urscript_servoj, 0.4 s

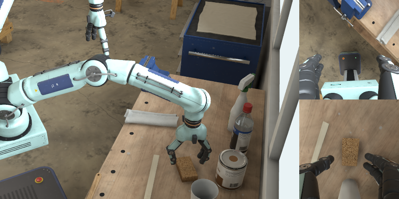R joints 20 50 -41 47 -10 90 -55, 607 -680 81, -1 0 -100, 95 -31 -1, 88, tips 0 -56 177, 15 55 178, -15 54 178. L joints -37 31 -3 84 -43 92 102, 532 -13 271, 0 0 -100, 0 -100 0, 152, tips 0 92 177, 15 -91 178, -15 -91 178. Torso joints 512. Camera -67 -1510 1131, 41 69 -59, 87 -49 3
servoj([0.3469, 0.8765, -0.7092, 0.8244, -0.1819, 1.5782, -0.9629]) # right
rq_move(108) # right
set_thumb([0.000, -0.056, 0.177]) # right
set_index([0.015, 0.055, 0.178]) # right
set_middle([-0.015, 0.054, 0.178]) # right
servoj([-0.6453, 0.5372, -0.0536, 1.4731, -0.7428, 1.6000, 1.7802]) # left
rq_move(0) # left
set_thumb([0.000, 0.092, 0.177]) # left
set_index([0.015, -0.091, 0.178]) # left
set_middle([-0.015, -0.091, 0.178]) # left
set_torso([0.512])

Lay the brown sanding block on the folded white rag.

servoj([0.3490, 0.8840, -0.7041, 0.8430, -0.1669, 1.5384, -0.9468]) # right
set_thumb([0.000, -0.056, 0.176]) # right
set_index([0.015, 0.054, 0.178]) # right
servoj([-0.6452, 0.5380, -0.0538, 1.4721, -0.7431, 1.6013, 1.7794]) # left
